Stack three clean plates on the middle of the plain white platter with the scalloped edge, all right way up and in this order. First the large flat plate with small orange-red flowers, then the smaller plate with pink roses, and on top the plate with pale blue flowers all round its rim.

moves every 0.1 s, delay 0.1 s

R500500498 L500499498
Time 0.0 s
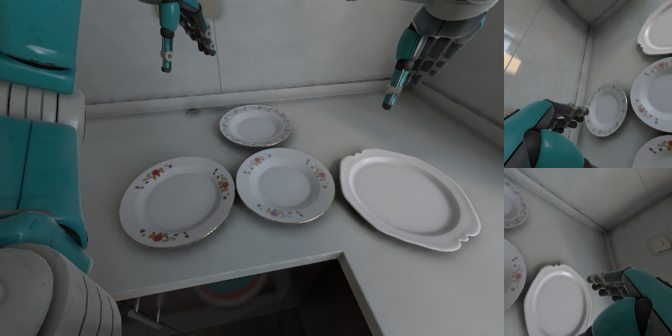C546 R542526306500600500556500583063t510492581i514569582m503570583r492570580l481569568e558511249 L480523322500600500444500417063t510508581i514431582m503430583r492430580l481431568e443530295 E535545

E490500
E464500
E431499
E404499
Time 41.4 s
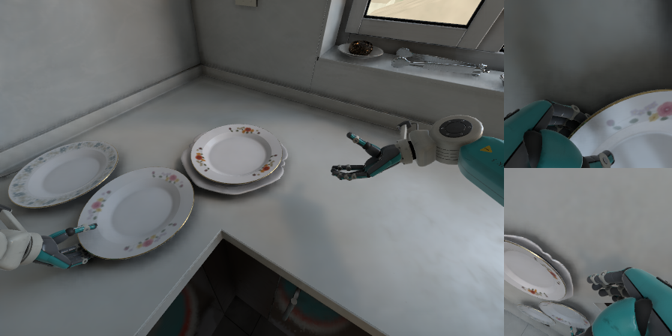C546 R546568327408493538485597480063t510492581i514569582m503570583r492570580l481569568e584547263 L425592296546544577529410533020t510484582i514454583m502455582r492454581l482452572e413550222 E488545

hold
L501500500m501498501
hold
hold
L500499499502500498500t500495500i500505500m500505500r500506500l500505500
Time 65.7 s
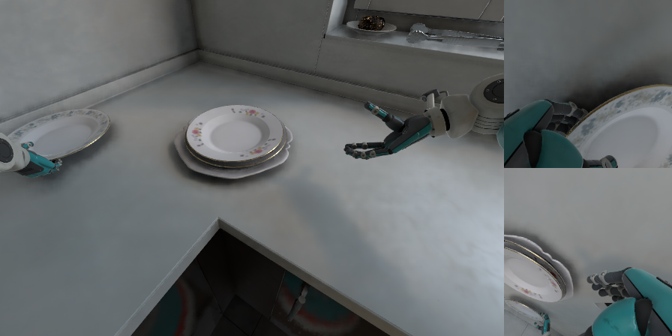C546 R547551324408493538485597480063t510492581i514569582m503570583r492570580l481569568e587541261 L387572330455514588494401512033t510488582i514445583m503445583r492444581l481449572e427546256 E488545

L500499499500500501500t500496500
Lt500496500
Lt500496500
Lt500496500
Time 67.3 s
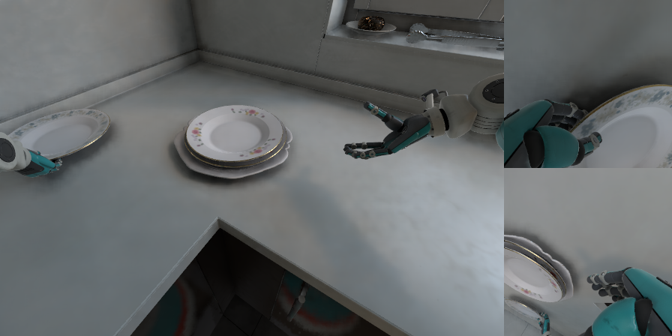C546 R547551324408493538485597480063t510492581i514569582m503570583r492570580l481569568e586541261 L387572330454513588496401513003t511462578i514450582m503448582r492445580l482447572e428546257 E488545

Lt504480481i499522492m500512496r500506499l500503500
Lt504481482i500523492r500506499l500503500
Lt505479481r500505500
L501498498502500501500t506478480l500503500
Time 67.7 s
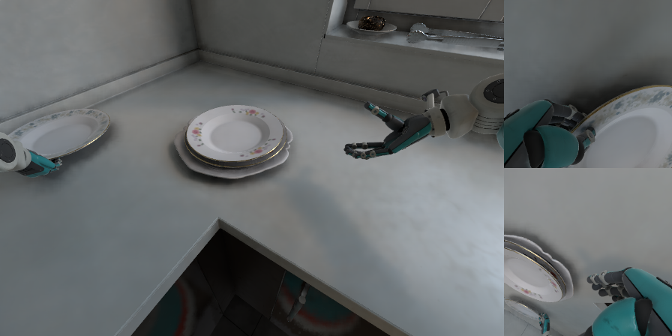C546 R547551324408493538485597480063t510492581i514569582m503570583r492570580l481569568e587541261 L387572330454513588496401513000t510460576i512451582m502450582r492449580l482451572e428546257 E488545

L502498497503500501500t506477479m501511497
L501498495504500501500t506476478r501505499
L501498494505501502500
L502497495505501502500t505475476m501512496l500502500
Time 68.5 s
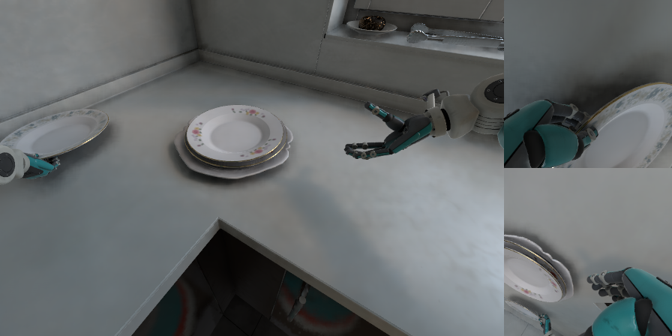C546 R547551323408493538485597480063t510492581i514569582m503570583r492570580l481569568e587540260 L387571329455502590501400503000t511460578i513451582m503450582r492450580l482453572e424549250 E488545

L503494495506502503500
L503494496505502503500
L503494496505501503500
L502494496505501503500r500503500
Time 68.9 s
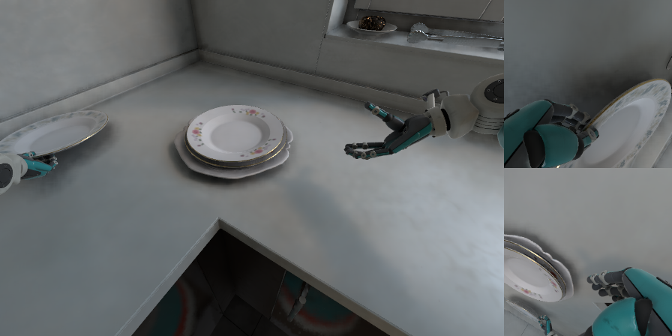C546 R547551323408493538485597480063t510492581i514569582m503570583r492570580l481569568e587540260 L388569328458494590505400495001t511461579i513451582m503450582r492451580l482454572e421551246 E488545

L501494496505501502500t506472472
L502495497505501502500
L502495497
hold
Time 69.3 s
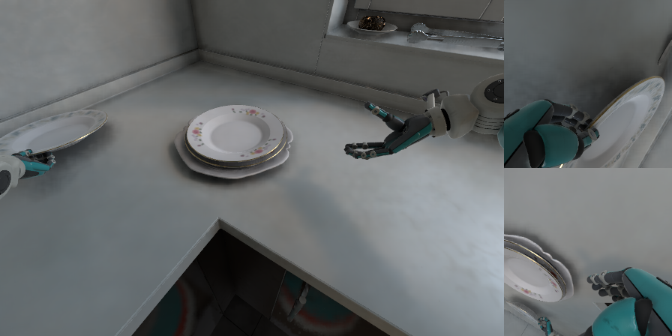C546 R547551323408493538485597480063t510492581i514569582m503570583r492570580l481569568e587540260 L389567327459487590509401490002t511461579i513451582m503449582r492451580l482454572e420552243 E488545

L501498499502500501500
hold
hold
L501498498
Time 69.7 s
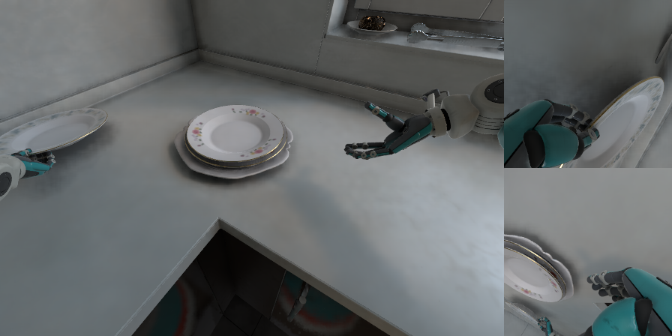C546 R547551323408493538485597480063t510492581i514569582m503570583r492570580l481569568e587540260 L389566327459486590509401489002t512462579i513451582m503449582r492451580l482454572e420552243 E488545

hold
R500500498
R500501498e498498503 L501499498e503497504
Re498495502 Lt505471471e505493504
Re497492502 L501499498e507491505
Re497491502 Le508490506
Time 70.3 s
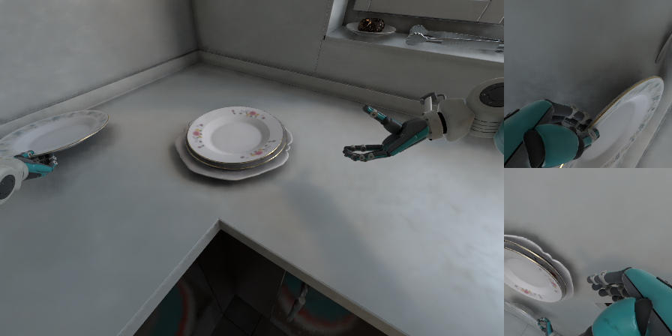C546 R547553324408493538485597480063t510492581i514569582m503570583r492570580l481569568e587541260 L389568327459486590510401489002t512462579i513451582m503449582r492451580l482454572e421553243 E488545

Re496490503 Le509489507
Re496490503 Le510488508
Re496490503 Le510487508
Re496492503 Lt506471470m500513497r500504499e510487509
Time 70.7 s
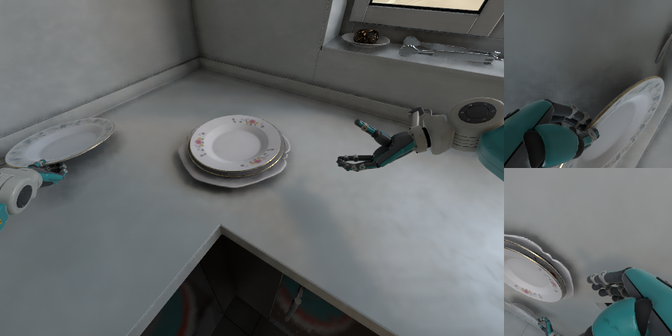C546 R547561325408493538485597480063t510492581i514569582m503570583r492570580l481569568e586543261 L389576328459486590510401489002t511461579i513451582m503449582r492451580l482454572e423555246 E488545

R500499498e496493503 L501497498e509489509
Re496495503 L501497498e508491508
Le506494506
hold
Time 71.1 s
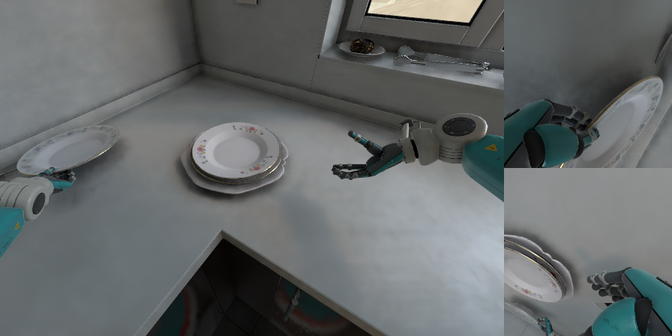C546 R546567326408493538485597480063t510492581i514569582m503570583r492570580l481569568e585546262 L388583330459486590510401489002t512461579i513450582m503449582r492451580l482454572e426557249 E488545

hold
L505496496502502500500
L508494495502503501500
R501498498 L509492494501504502500t505471469
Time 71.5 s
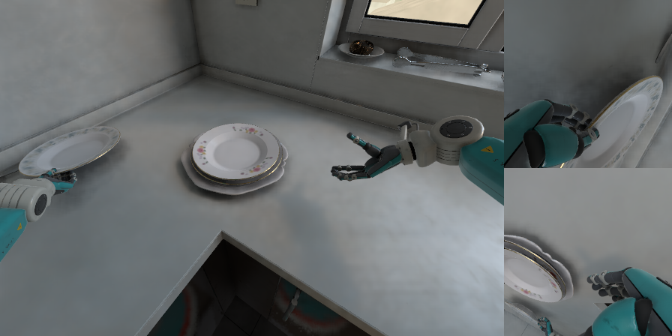C546 R546568326408493538485597480063t510492581i514569582m503570583r492570580l481569568e585546262 L389583329460486591509401489002t512461579i513450582m503449582r492451580l482454572e425557249 E488545

L510491494501505502500
L511492493502506502500
L513492493502506503500
L514492494502507503500
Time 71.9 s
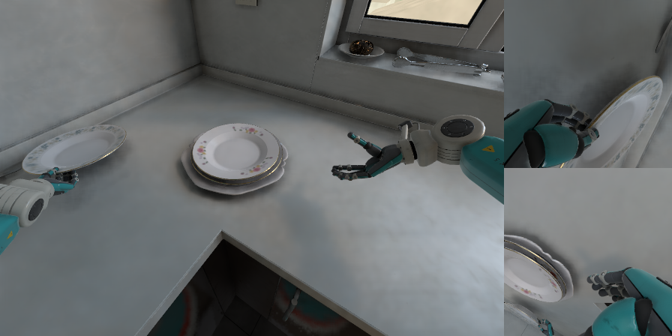C546 R547567326408493538485597480063t510492581i514569582m503570583r492570580l481569568e585546262 L393580328467485593511401488002t511461579i513450582m503449582r492451580l482454572e422557243 E488545

L514492495502507503500
L515492495502507502500
L517492495502507501500
L519492495502507500500t506471468r500503500
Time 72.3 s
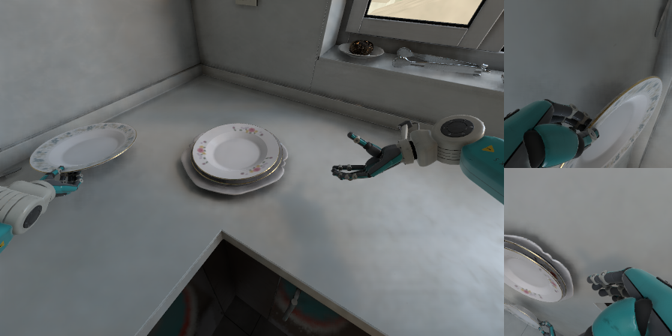C546 R546567326408493538485597480063t510492581i514569582m503570583r492570580l481569568e585546263 L399578326477483596513402486002t511461579i513450582m503449582r492451580l482454572e420557239 E488545

L520493495502507500500
L521493495501507500500
L522493496501507500500
L522492496502507500500
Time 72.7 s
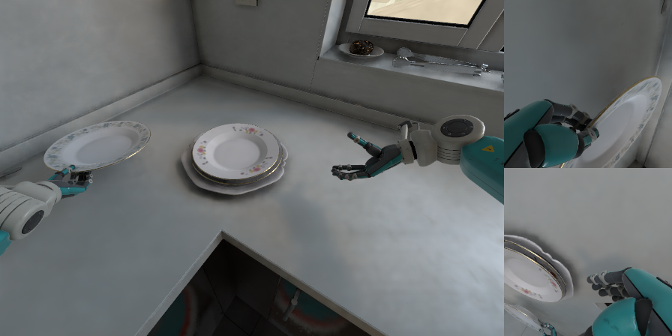C546 R546567326408493538485597480063t510492581i514569582m503570583r492570580l481569568e585546263 L408575325488483598512402485002t512461579i513450582m503449582r491451580l482454572e418556235 E488545

L522492496502508500500
L523493497502508500500
L524495499502508500500
L524494500502508500500
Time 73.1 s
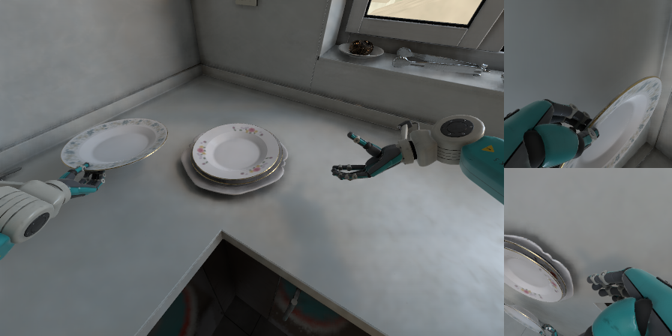C546 R546567326408493538485597480063t510492581i514569582m503570583r492570580l481569568e585546263 L418573324499483599510402483002t512461579i513450582m503449582r491451580l482454572e417556234 E488545

L524493501502508500500
L524493502502508499500
L524495503502507499500
L524496503501506500500t505471467r500504499
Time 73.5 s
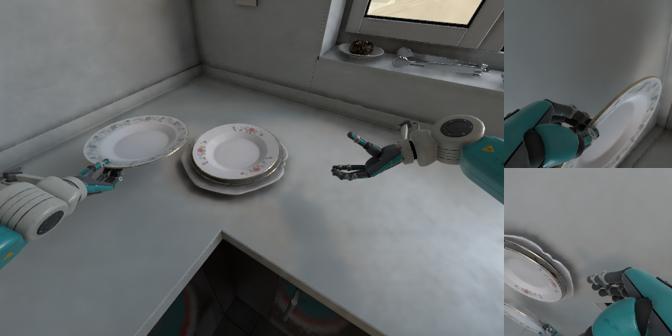C546 R546567326408493538485597480063t510492581i514569582m503570583r492570580l481569568e585546263 L428571325510482598508402481002t512461579i513450582m503449582r491451580l482454572e418556235 E488545

L525497502501506500500
L525497502502507500500
L525496502502507500500
L526495503501506499500e506500513
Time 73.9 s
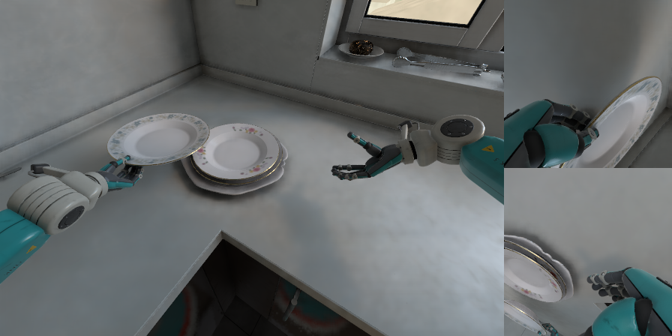C546 R546567326408493538485597480063t510492581i514569582m503570583r492570580l481569568e585546263 L439570326519482596506402481002t512461579i513450582m502449582r491451580l482454572e420558238 E488545

L526495504501506499500
L524497505501506500500
L523498504501506500500
L521498503501505499500
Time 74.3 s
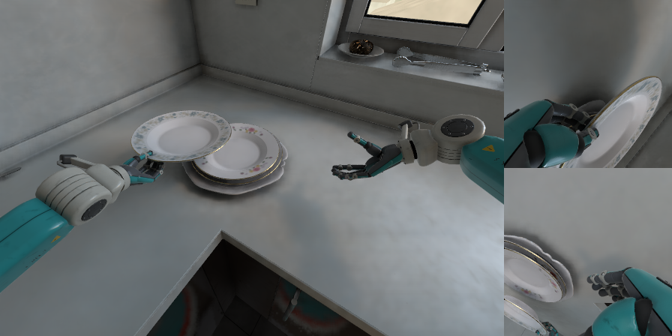C546 R546567326408493538485597480063t510492581i514569582m503570583r492570580l481569568e585546263 L450569329528483594505402481002t512461579i513450582m502449582r491451580l482454572e422558243 E488545

L520498502501505499500
L519498502501505500500
L519497502501505500500
L519498502500504500500
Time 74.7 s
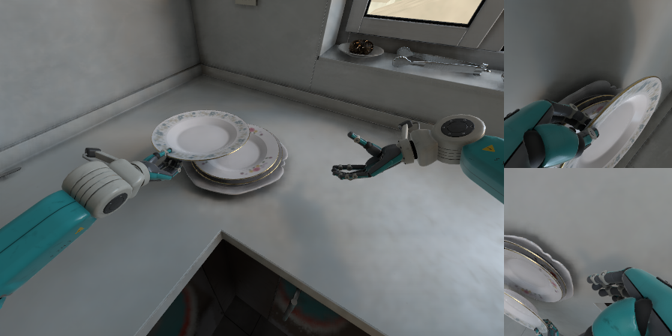C546 R546567326408493538485597480063t510492581i514569582m503570583r492570580l481569568e585546262 L459569331535483592504402481002t512461579i513450582m502449582r491451580l482454572e426559247 E488545

L519499503499503500500
L517499503499502500500
L516501503500502500500
L514502503500502500500
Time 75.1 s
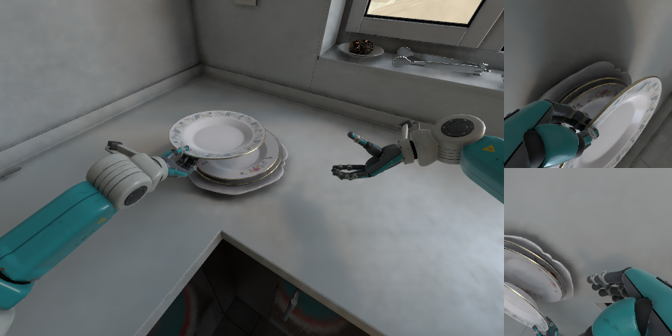C546 R546567326408493538485597480063t510492581i514569582m503570583r492570580l481569568e585546262 L467569332540486591504402483002t512461579i513450582m502449582r491451580l482454572e429559252 E488545

L513502504500502500500
L511502503500502500500
L511502501500502500500
L509502501500501500500
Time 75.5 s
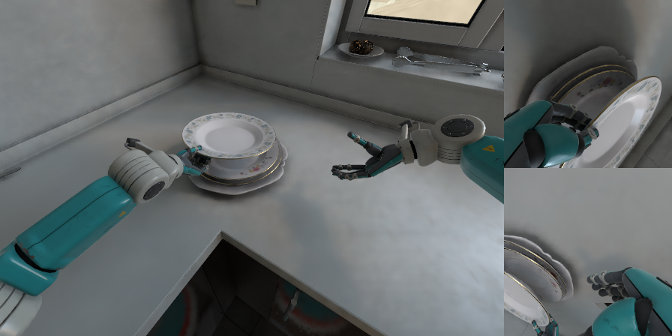C546 R546567326408493538485597480063t510492581i514569582m503570583r492570580l481569568e585546262 L473570335543488590505401485002t512461579i513450582m502449582r491451580l482454572e433560255 E488545

L507501501500501500500
L504500500
hold
hold
